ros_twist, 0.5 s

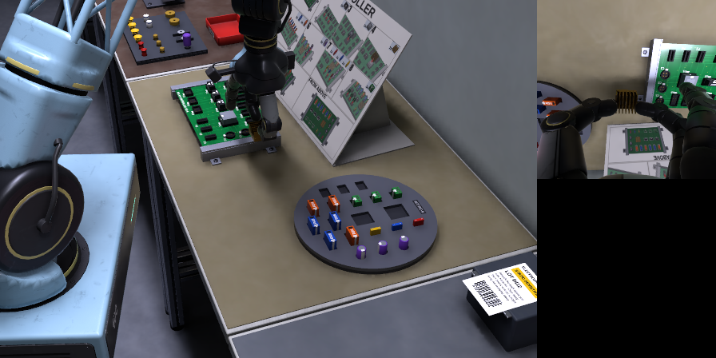R 366 524 100, -1 4 -100, -29 96 4, 27, tips 0 -26 158, 30 95 176, 0 24 160, -30 95 176. Camera 346 -684 919, 2 79 -62, 100 -3 0

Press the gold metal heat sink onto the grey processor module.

twist: {linear: {x: -0.115, y: 0.186, z: -0.019}, angular: {x: 0.01, y: 0.00, z: 0.02}}
gripper: {position: 0.012}
thumb: {thumb_x: 0.000, thumb_y: 0.000, thumb_z: 0.000}
index: {index_x: 0.000, index_y: 0.000, index_z: 0.000}
middle: {middle_x: 0.000, middle_y: 0.000, middle_z: 0.000}
ring: {ring_x: 0.000, ring_y: 0.000, ring_z: 0.000}
